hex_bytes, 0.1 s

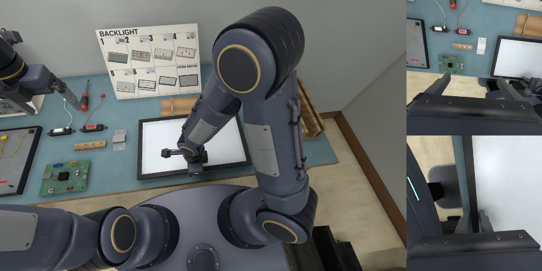R -30 683 224, 0 100 -4, -13 4 99, 25. L -396 402 297, 0 100 0, 99 0 15, 110. Base. Head -8 62. Camera 736, 0 88 47, 100 0 0

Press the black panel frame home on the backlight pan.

8007F8820800800800C5C800800800800800800000800800800800800
